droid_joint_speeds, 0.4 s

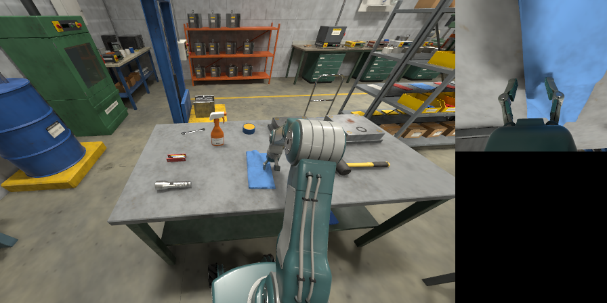R joints 17 35 96 1 49 -9, 532 -157 20, 0 1 -100, 15 99 1, 45. Base. Head -8 42. Camera 25 142 630, 74 -10 -67, -14 -99 0

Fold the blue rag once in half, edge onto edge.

[0.01, -0.20, -0.06, -0.01, 0.31, -0.02, 0.29, 0.000, 0.000, 0.000, 0.00, 0.00]
